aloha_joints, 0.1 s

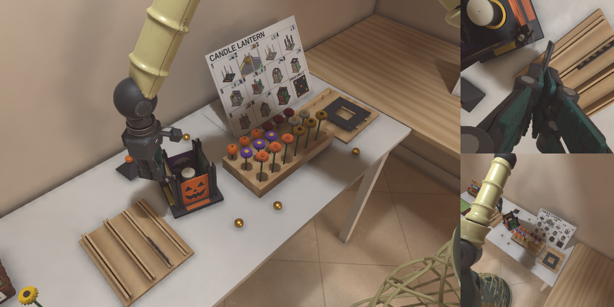R joints 121 30 14 100 124 33 46, 736 -356 196, 1 0 -100, 24 97 0, 2. Torso joints 842. Base. Camera 552 228 878, -1 -69 -73, -100 2 0
[2.119, 0.531, 0.241, 1.743, 2.157, 0.578, 0.801, 0.02, 0.842, 0.000, 0.000, 0.000]

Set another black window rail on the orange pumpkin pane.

[2.189, 0.626, 0.223, 1.856, 2.025, 0.602, 0.526, 0.00, 0.842, 0.000, 0.000, 0.000]
